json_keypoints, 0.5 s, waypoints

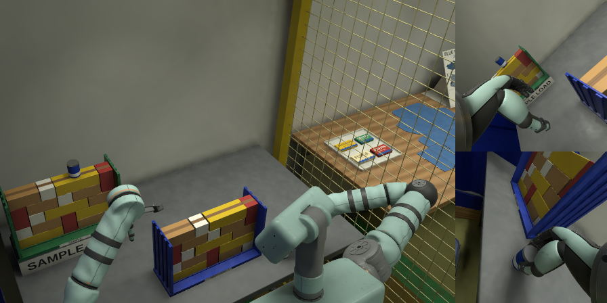R 390 -235 42, -12 11 -99, 70 72 0, 27, tips 13 20 104, 17 59 105, 3 60 105. L 499 258 276, 0 -8 -100, -100 1 0, 62, tips 13 -2 105, 18 -76 106, 3 -76 105. Base. Camera -393 556 1188, 67 -46 -58, -53 -84 5
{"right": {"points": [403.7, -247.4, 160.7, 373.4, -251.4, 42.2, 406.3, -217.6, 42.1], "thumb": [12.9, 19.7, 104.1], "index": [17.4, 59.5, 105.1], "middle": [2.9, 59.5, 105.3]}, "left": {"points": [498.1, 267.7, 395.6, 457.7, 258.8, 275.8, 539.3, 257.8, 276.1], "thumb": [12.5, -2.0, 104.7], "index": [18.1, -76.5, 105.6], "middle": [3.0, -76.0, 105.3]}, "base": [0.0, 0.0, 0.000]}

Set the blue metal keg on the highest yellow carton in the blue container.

{"right": {"points": [403.8, -246.5, 263.6, 379.6, -241.6, 145.0, 404.8, -221.5, 145.1], "thumb": [13.8, 33.7, 100.8], "index": [16.9, 49.8, 103.0], "middle": [3.3, 55.0, 103.7]}, "left": {"points": [497.4, 267.6, 396.1, 457.0, 258.6, 276.2, 538.8, 257.7, 276.7], "thumb": [12.6, -2.1, 104.8], "index": [18.0, -77.0, 105.5], "middle": [3.0, -76.2, 105.3]}, "base": [0.0, 0.2, -0.001]}
